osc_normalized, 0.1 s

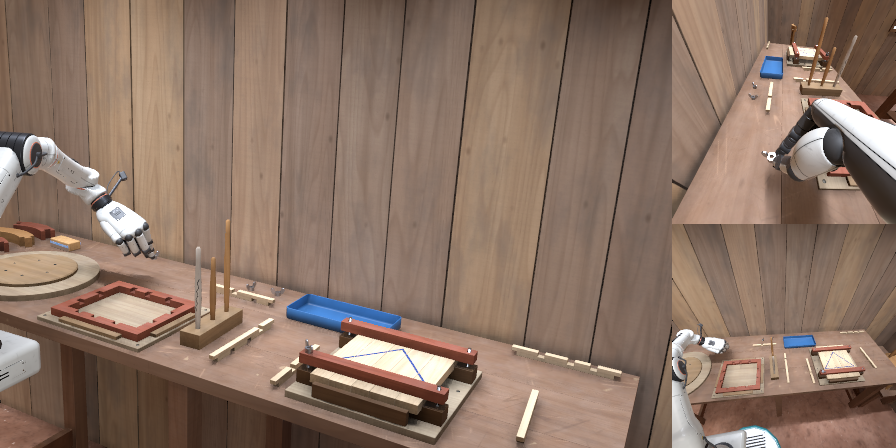R 786 80 90, 44 -16 -88, -34 -94 0, 0, tips 21 53 177, 24 71 178, 9 61 94, -14 58 83, -30 58 75. Base. Camera -863 -1255 790, 88 38 -27, 41 -91 6

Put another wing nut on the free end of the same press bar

[0.000, 0.005, 0.091, 0.000, 0.000, 0.000, 1.00, 0.000, 0.000, 0.000, 0.000, 0.000, 0.000, 0.000, 0.000, 0.000, 0.000, 0.000, 0.000, 0.000, 0.000, 0.000, 0.000, 0.000, 0.000]
